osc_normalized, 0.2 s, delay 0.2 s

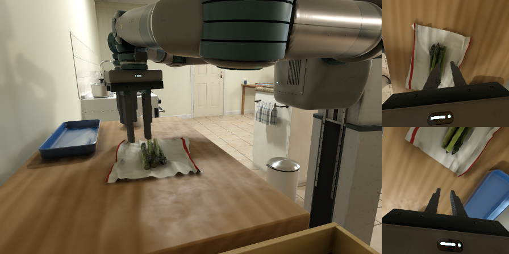R 679 -66 70, 0 -1 -100, 85 53 0, 32. L 614 169 73, 0 0 -100, 89 45 0, 33. Base. Camera 539 742 235, -10 -96 -24, -99 11 -2

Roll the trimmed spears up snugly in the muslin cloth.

[0.006, 0.041, 0.000, -0.002, 0.004, 0.104, 0.52, 0.030, 0.058, 0.000, 0.000, 0.001, 0.161, 0.43, 0.000, 0.000, 0.000]
